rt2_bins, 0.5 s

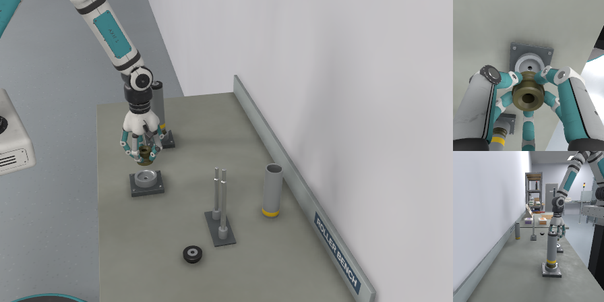R 475 6 119, 0 0 -100, -44 90 0, 42, tips 0 -29 146, 27 -9 146, 17 24 146, -17 23 146, -29 -8 146. Base. Camera 60 -1098 883, 45 71 -54, 85 -53 2

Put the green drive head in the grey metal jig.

0 126 126 115 128 128 128 211 128 128 128 128 129 128 128 128 128 128 128 128 129 127 128 128 128 128
